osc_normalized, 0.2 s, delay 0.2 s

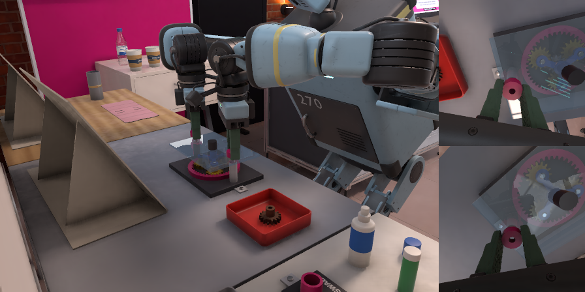R 495 -71 85, 0 0 -100, 41 91 0, 26. L 491 93 86, 0 0 -100, -41 -91 0, 25. Base. Camera 912 724 413, -48 -79 -38, -84 54 -4

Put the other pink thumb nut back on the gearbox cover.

[0.002, 0.003, -0.001, -0.001, 0.002, -0.697, 0.75, 0.003, 0.005, -0.001, 0.000, -0.001, -0.695, 0.76, 0.000, 0.000, 0.000]
